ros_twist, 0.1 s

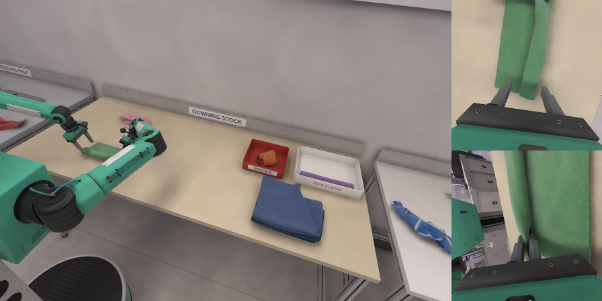R 562 -62 27, -77 22 -60, 61 -1 -79, 11. L 562 136 64, 19 -20 -96, -98 3 -20, 64. Base. Camera -243 -822 901, 76 17 -62, 27 -96 7

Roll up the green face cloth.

right_twist: {linear: {x: 0.000, y: 0.000, z: 0.000}, angular: {x: 0.00, y: 0.00, z: 0.00}}
right_gripper: {position: 0.007}
left_twist: {linear: {x: -0.004, y: 0.001, z: -0.062}, angular: {x: 0.00, y: -0.43, z: 0.00}}
left_gripper: {position: 0.060}
cmd_vel: {linear: {x: 0.000, y: 0.000}, angular: {z: 0.00}}
